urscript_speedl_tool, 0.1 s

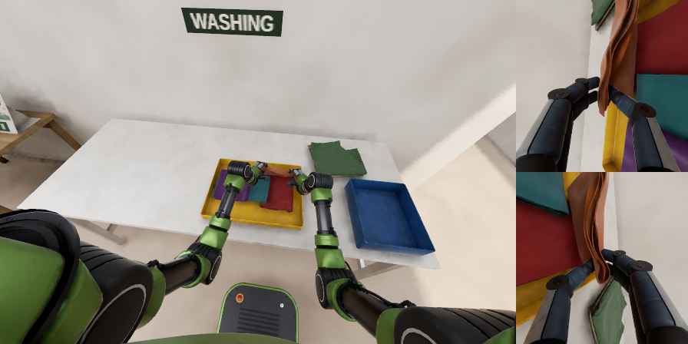R 176 723 551, -26 43 86, 6 -89 46, 1, tips 0 -12 147, 12 6 148, -12 7 148. L 29 712 580, 48 43 77, -6 89 -46, 2, tips 0 10 147, 12 -10 148, -12 -9 148. Base. Head 8 52. Camera 861, 0 79 61, 100 0 0

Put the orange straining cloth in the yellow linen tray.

speedl(in_tool([0.000, -0.027, -0.006, 0.04, 0.00, 0.02]), a=5) # right
rq_move(255) # right
set_thumb([0.000, 0.000, 0.000]) # right
set_index([0.000, 0.000, 0.000]) # right
set_middle([0.000, 0.000, 0.000]) # right
speedl(in_tool([0.003, 0.032, -0.011, -0.06, -0.02, 0.01]), a=5) # left
rq_move(255) # left
set_thumb([0.000, 0.000, 0.000]) # left
set_index([0.000, 0.000, 0.000]) # left
set_middle([0.000, 0.000, 0.000]) # left
set_base([0.000, 0.000, 0.00])
set_head([0.00, 0.00])
